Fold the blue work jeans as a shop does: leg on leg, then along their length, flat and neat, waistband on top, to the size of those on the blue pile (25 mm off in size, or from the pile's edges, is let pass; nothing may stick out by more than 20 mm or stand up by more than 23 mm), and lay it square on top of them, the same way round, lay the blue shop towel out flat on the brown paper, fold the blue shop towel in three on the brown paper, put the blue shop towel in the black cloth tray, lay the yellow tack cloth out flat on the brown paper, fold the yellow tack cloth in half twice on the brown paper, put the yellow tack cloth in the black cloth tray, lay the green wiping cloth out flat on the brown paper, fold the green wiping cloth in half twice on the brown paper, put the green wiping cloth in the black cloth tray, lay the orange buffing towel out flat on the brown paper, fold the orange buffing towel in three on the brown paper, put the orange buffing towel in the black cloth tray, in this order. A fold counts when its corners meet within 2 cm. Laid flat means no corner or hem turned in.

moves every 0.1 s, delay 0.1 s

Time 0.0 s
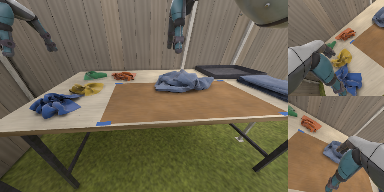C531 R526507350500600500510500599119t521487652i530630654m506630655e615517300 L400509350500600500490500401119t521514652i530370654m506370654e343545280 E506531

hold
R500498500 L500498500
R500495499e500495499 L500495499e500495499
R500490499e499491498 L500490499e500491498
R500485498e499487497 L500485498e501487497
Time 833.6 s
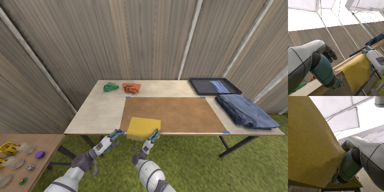C542 R522697353561497579521404480070t522514653i530601655m506608655e544665242 L452681335556558559462581456074t521489654i530395654m506395655e385643188 E500542

L508487507493487507500
L507488506494488507500
L504493504496492504500
hold
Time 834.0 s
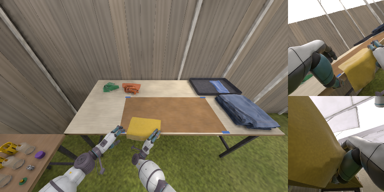C542 R522697353561497579521404480070t522514653i530601655m506608655e544665242 L454676337538570561463571440074t521489654i530395654m506395655e371634192 E500542

L501501500
R500501499
hold
hold
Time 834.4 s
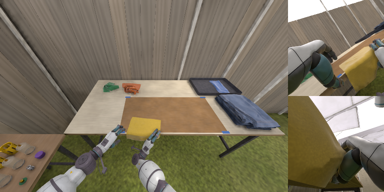C542 R522697353561497579522404480070t522514653i530601655m506608655e544665242 L455676338535571561464570439074t521489654i530395654m506395655e369633193 E500542

hold
hold
L506496507497500502500t500499500i500503500m500502500
L511492513493499503500t500496500i500506500m500506500
L510491516491498505500t500492500i500509500m500509500e452465567
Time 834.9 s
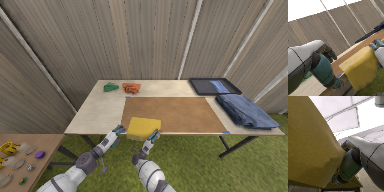C542 R522697353561497579522404480070t522514653i530601655m506608655e544665242 L456676339535572560464569437073t521489654i530395654m506396655e365632198 E500542

L509493514490498505500t500490500i500511500m500511500
L510492513490498505500t500490500i500511500m500511500e476476557
L512492513490498506500t500490500i500511500m500511500
L514489516489498506500t500490500i500510500m500505500e495489551
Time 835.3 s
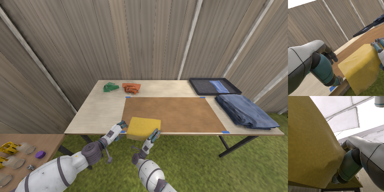C542 R522698353561497579522404480070t522514653i530601655m506608655e544664242 L460673345527582550462557427052t521480654i530407654m506408655e350619225 E500542

L515487520487498507500t500490500i500504500m500505500e503496549
L518490520486498507500t500496499i500503500m500504500
L522493520486498507500t500500499i499500500m500501500
R500501500 L529496521486499507500t500497499i500504500m500501500
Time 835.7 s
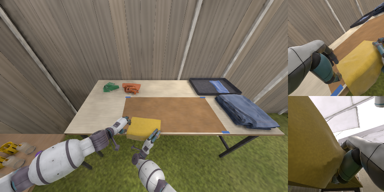C542 R522698353561497579521404480071t522514653i530601655m506608655e544664242 L467669352517592535460539417033t521469654i530416654m506415655e351618247 E500542

L536501522486500507500t500499500i500501500m500501500
L539504523486500507500e540514558
L539505524486500506500t500495499i500503499m500503499
L538505523486500506500t500501500i500499500m500501500
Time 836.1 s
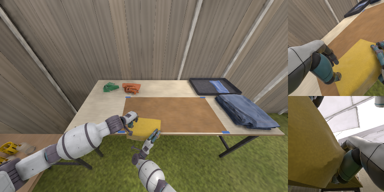C542 R522698353561497579521404480071t522514653i530601655m506608655e544664242 L481670361506599515458516411030t521468653i530418654m506417655e365623271 E500542

L538506522486500507500t500499500m500499500
L538506523486500507500t500501501
L536509522487500506500m500499500
L525519516492500504500
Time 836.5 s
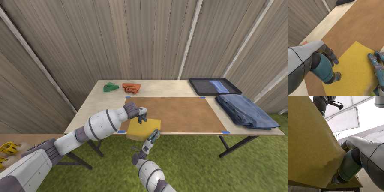C542 R522698353561497579521404480071t522514653i530601655m506608655e544664242 L497673369497600493457492410030t521467653i530417654m506417654e387627293 E500542

L514526508496500502500e520504510
L504518502
L500504501
hold
